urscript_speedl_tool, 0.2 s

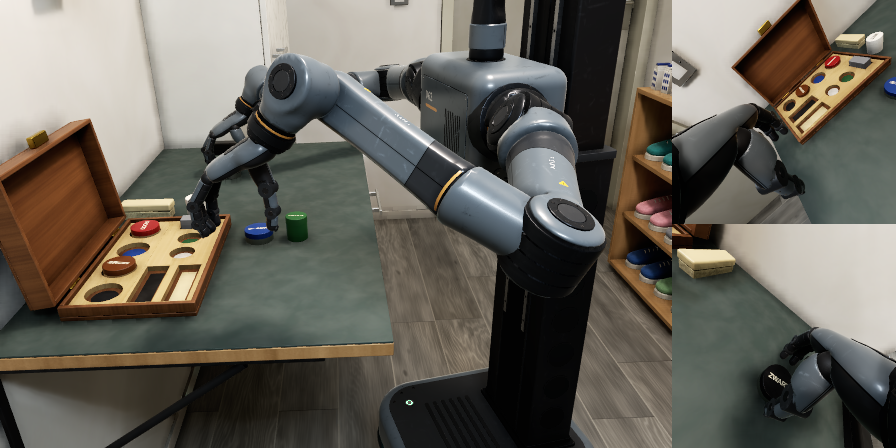R -297 457 1420, 0 100 0, -100 0 -1, 69, tips 17 4 124, 27 90 125, 6 90 124, -16 90 121. L -151 333 759, 1 100 0, 99 -1 -14, 72, tips 17 -2 124, 28 -91 125, 6 -91 125, -17 -91 121. Base. Camera 1296, -2 41 91, 100 4 0

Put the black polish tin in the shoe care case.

speedl(in_tool([-0.001, 0.001, 0.053, 0.00, 0.00, 0.00]), a=5) # right
rq_move(70) # right
set_thumb([0.000, 0.000, 0.000]) # right
set_index([0.000, 0.000, 0.000]) # right
set_middle([0.000, 0.000, 0.000]) # right
set_ring([0.000, 0.000, 0.000]) # right
speedl(in_tool([0.000, 0.000, 0.000, 0.00, 0.00, 0.00]), a=5) # left
rq_move(64) # left
set_thumb([0.000, 0.000, 0.000]) # left
set_index([0.000, 0.000, 0.000]) # left
set_middle([0.000, 0.000, 0.000]) # left
set_ring([0.000, 0.000, 0.000]) # left
set_base([0.000, 0.000, 0.00])
